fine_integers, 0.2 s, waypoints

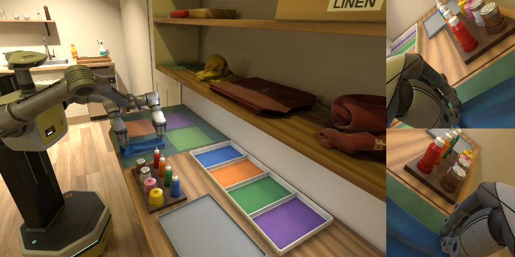R 504 -12 76, 4 -7 -100, 52 -85 8, 0, tips 18 47 132, 25 61 134, 6 58 134, -11 47 60. L 681 84 76, 4 -6 -100, -52 85 -8, 0, tips 18 -47 132, 25 -61 135, 6 -56 134, -11 -47 60. Base. Camera 902 -1002 699, -2 89 -46, 100 3 2
50446,-1185,7638,29456,8311,306,0,1811,4666,13186,2494,6114,13442,642,5765,13353,-1105,4678,6021,68092,8365,7619,-8476,29996,-1150,0,1807,-4660,13213,2479,-6141,13467,632,-5634,13398,-1086,-4712,6043,0,0,0

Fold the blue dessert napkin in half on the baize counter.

50095,-657,6599,29459,8304,325,0,1808,5605,12791,2403,5589,13259,616,5331,13151,-1101,4642,6064,67755,8988,6556,-8472,29988,-1158,0,1810,-5672,12802,2453,-5564,13251,606,-5152,13166,-1084,-4716,6036,-4,3,-1
